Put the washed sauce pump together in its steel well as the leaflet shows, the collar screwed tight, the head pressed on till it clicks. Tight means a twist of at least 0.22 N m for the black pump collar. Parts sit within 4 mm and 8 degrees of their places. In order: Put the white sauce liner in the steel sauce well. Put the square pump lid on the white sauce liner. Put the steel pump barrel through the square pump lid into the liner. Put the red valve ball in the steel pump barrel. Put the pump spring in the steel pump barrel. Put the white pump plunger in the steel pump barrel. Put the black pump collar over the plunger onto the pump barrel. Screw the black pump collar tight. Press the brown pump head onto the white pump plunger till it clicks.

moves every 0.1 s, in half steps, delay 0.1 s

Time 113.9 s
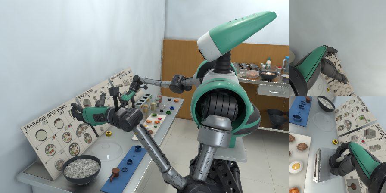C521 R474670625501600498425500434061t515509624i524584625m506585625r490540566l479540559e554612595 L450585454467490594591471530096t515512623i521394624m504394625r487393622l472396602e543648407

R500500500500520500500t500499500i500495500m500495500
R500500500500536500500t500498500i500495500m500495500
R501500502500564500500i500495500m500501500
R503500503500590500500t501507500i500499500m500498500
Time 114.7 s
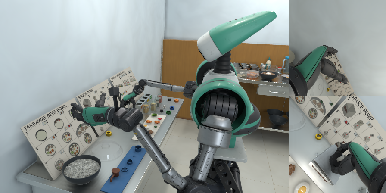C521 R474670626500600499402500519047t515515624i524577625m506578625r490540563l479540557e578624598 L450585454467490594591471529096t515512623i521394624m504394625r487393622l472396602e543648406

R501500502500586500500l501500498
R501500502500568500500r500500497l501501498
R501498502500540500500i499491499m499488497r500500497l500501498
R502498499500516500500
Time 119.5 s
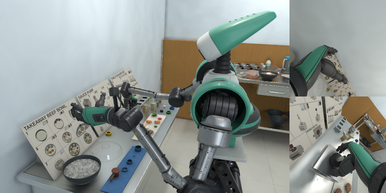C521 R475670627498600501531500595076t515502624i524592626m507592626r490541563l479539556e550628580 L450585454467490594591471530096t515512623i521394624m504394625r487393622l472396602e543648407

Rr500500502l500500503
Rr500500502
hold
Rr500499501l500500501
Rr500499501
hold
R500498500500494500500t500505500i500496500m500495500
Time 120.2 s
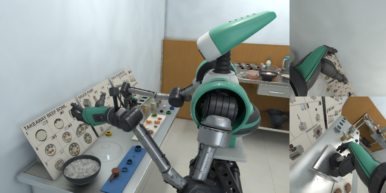C521 R475670627498600501531500595076t515501624i524592626m506592625r490540566l478539559e550628580 L450585454467490594591471530096t515512623i521394624m504394625r487393622l472396602e543648407

R500498500500482500500
R500500500500474500500t500505500m500495500
R500500500500468500500t500504500i500496500m500496500
R500500500500468500500
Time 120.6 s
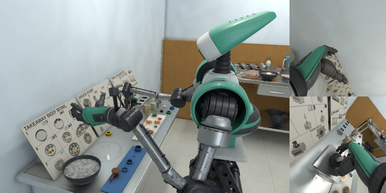C521 R474670626498600501518500598066t515506624i524588626m506587625r490540566l478539559e553629581 L450585454467490594591471529096t515512623i521394624m504394625r487393622l472396602e543648407

R501498502500472500500t500505500i500499500m500498500
R500498500500480500500t500501500i500499500m501500500
hold
hold
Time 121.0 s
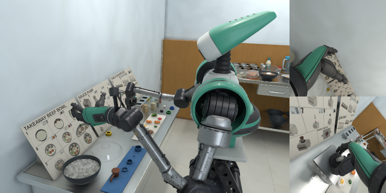C521 R475669627498600501500499600061t515510624i524585626m507585625r490540566l478539559e559631583 L450585454467490594591471530096t515512623i521394624m504394625r487393622l472396602e543648407

hold
R500500500498504501500t500505500i500496500m499494500
R500500500498506501500i500490500m499490500
R500500500500506500500i500490500m500495500
R500500500502508499500t500499500i500495500m500495500
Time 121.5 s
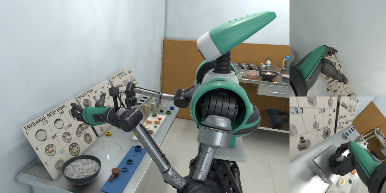C521 R474670627498600500503500600051t515513624i524578626m506578625r490540566l478539559e558631583 L450585454467490594591471530096t515512623i521394624m504394625r487393622l472396602e543648407

R500500500500510500500t500504500m500498500
R502500499500514500500t501513499i499495499m500494499r500501498l501500498
R502498499500518500500t501522496i499491498m500490497r500500497
R502498499500522500500t502523496i499489498m500489497r500500497l501501497
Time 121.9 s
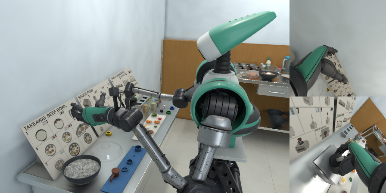C521 R474670627498600500511500599047t514514624i524576626m507577625r490541565l479539558e555630582 L450585454467490594591471530096t515512623i521394624m504394625r487393622l472396602e543648407

R503498500500524500500t503524495i499487497m499486496r500500497
R503498500500524500500t505523496i498487498r500500497l501500498
R503498500500520500500t507523496i498488498r500500497l500500498
R504498499500514500500t509523496r500500497l500500498
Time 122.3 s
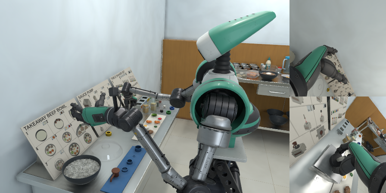C521 R474670627498600500526500597046t510515624i525574625m507577625r490540561l479540555e551628580 L449585454466491594591471530096t515512623i521394624m504394625r487393622l472396602e543648407

R502498499500500500500t510522496i498490498l500500498
Rt510522496r500501497l500501498
hold
hold
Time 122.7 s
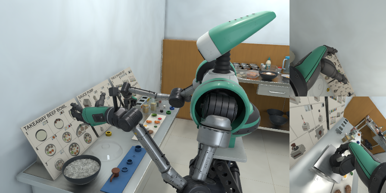C521 R474670627497600501526500596046t512515624i525575625m507577625r490541558l479540553e551628580 L450585454467491594591471530096t515512623i521394624m504394625r487393622l472396602e543648407

Rt509522496i497489498m499487497r499501499l500501499
Rt510521496
Ri497490498r500501499l500501499
Rt509517497i498491498m499489497r500501499
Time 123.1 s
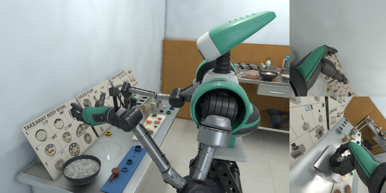C521 R474670627498600501526500597046t513515624i524575625m507577625r490542557l478542552e551628580 L450585454467491594591471530096t515512623i521394624m504394625r487393622l472396602e543648407

Rt504507499i499496499m499495499
R503496497t499500500i501500500m500501500r500499501l500499501
Rt500499500i500501500r500499501
R502494499t500498500i500502500m500501500
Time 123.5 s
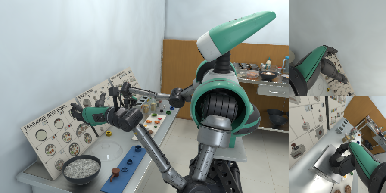C521 R474670627498600501526500596049t512514624i525576625m507579626r490542557l478541552e551628580 L450585454467491594591471530096t515512623i521394624m504394625r487393622l472396602e543648407

R502494499t500498500i499502500m500502500
R502494499t500496500i499504500m500504500
R502482499t502492500i499512500m500509500r500500503l500500502
R501468502t502489500i499515500m499512500r500499503l500500503
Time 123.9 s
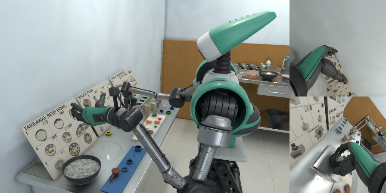C521 R474669626498600501527500596056t512510624i524580626m507582626r490541557l478541552e551628580 L450585454467490594591471530096t515512623i521394624m504394625r487393622l472396602e543648407

R507456496502492511500t502492500i499510500m499509500l500500503
R518452490507484526500r500499505l501497504
R529450485507476539500r500500505l501498504
R532446482506474543500r500500504
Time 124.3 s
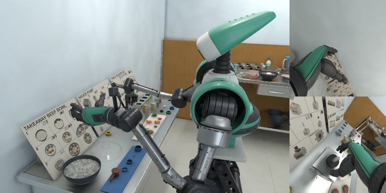C521 R476660625485599503520500598077t514501624i523593626m506593626r490540562l478539557e563633583 L449585454467490594591471529096t515512623i521394624m504394625r487393622l472396602e543648407

R529452485505476539500i500499500r500500502
R521462487504482529500l500500501
R512478492500490516500r500500501
hold
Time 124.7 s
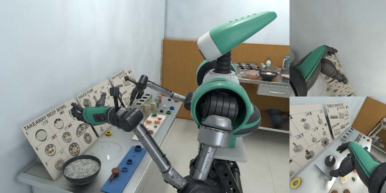C521 R481650622461592503505499600077t515501624i523592626m506593626r490540565l478539559e578637585 L450585454467490594591471529096t515512623i521394624m504394625r487393622l472396602e543648407

hold
R500500500500500500500
hold
Rt500503500m500499500
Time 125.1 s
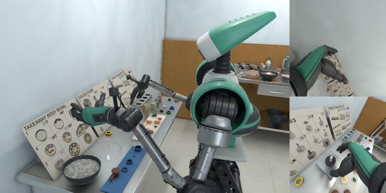C521 R481649622460592502504500600077t515501624i523592626m506593626r490540566l478539559e578638585 L450585454467490594591471530096t515512623i521394624m504394625r487393622l472396602e543648407

R498490489500498500500t500506500i500494500m500493500
R496478471500496497500i500490500m500490500
R491482438500492494500t500506500i500496500m500495500e487498498
R488496410501488492500t500505500i500496500m500496500
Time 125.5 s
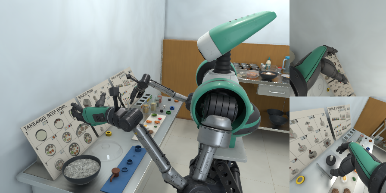C521 R481647618461592501502499600064t515506624i523585626m506585626r490540566l478539559e577637585 L450585454467490594591471530096t515512623i521394624m504394625r487393622l472396602e543648407

R487512394499484490500t500503501i500499500
R487524391499484490500t501509500i500495500m500494499r500500499l501500499
R487528391499484490500t501500500i501500500m500499500r500500501l501500500
R485528391501484492500t500500499i501500500e478514472
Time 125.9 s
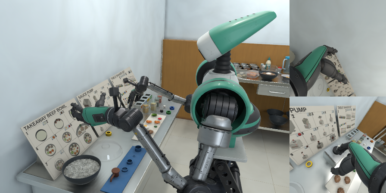C521 R478650596467594498492499600053t515514625i523582626m506581625r490540565l479539559e573641579 L450585454467490594591471530096t515512623i521394624m504394625r487393622l472396602e543648407

R485526391502484490500i500501500m500502500r500500501e475512471
R487526391502484490500t500499500e474512467
R487526391501484489500e473510463
R487528391499484490500e470510460
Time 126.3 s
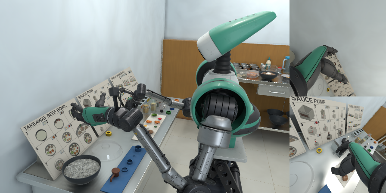C521 R475656574474597496480499598056t515511624i524583626m506582625r490540566l479539559e568643573 L450585454467490594591471530096t515512623i521394624m504394625r487393622l472396602e543648407

R486528393502484490500e470508457
R487528391502482490500e469508453
R486526390502482490500e468506451
R486528390502484490500e467504450
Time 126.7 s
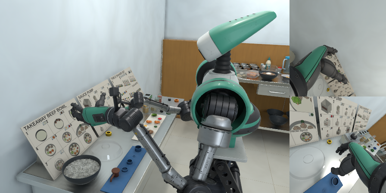C521 R473662551482598495469500595057t515511624i524583626m506582625r490540566l479539559e561644563 L450585454467490594591471530096t515512623i521394624m504394625r487393622l472396602e543648407

R486528390503484492500
R486526390503484492500
R486528390503484492500
R487528391503484492500
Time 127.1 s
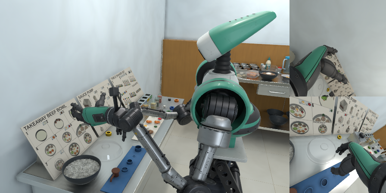C521 R470668528489599496458500591057t515511624i524583626m506582625r490540566l479539559e554644550 L450585454466490594591471530096t515512623i521394624m504394625r487393622l472396602e543648407

R487528391503484492500e467486438
R486528390503484492500e458474449
R486536396505484493500e450464461
R488544407505484493500e451460466
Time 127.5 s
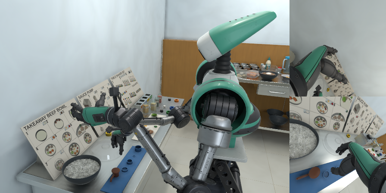C521 R467674505496600498448500585057t515511624i524583626m506582625r490540566l479539559e545639539 L450585454466490594591471530096t515512623i521394624m504394625r487393622l472396602e543648407

R492546436502488496500e463468476
R497542466500494497500e479478489
R499530490e490490498
hold
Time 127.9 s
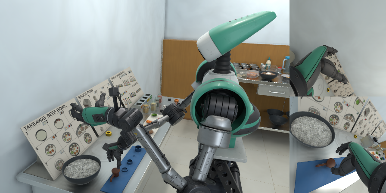C521 R466684493499600501442499581057t515511624i524583626m506582625r490540566l479539559e539634535 L450585454467490594591471530096t515512623i521394624m504394625r487393622l472396602e543647407

hold
hold
R502516499499498498500t500502500i500499500m500498500e497498505
R503530497t500504500r500500499e494494508
